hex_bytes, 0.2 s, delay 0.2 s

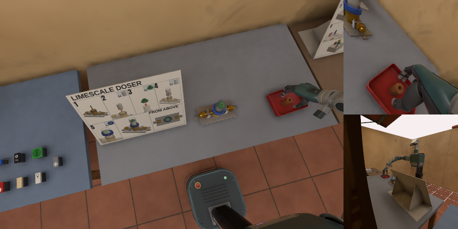R 553 785 290, 0 100 0, -56 0 83, 54, tips 15 12 125, 24 81 126, 7 81 126, -10 40 66, -22 39 59. Base. Camera 832, -1 96 27, 100 1 0

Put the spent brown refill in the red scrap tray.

80F7CC6EE8008008005B18007D680080082B80080082C800800800800800800800800800800
